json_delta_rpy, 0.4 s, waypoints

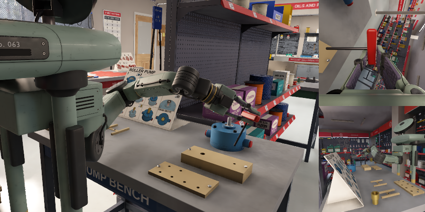R 635 -329 187, 64 -63 -45, 39 -24 89, 21. Base. Camera -161 -561 399, 78 58 -24, 61 -79 3

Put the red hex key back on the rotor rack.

{"arm": {"position": {"x": -7.1, "y": 0.9, "z": 3.6}, "rotation": {"roll": -5.1, "pitch": -10.6, "yaw": -9.5}, "grip": 0.00}, "base": {"forward": 0.1, "left": 0.0, "turn_left": 0.0}}
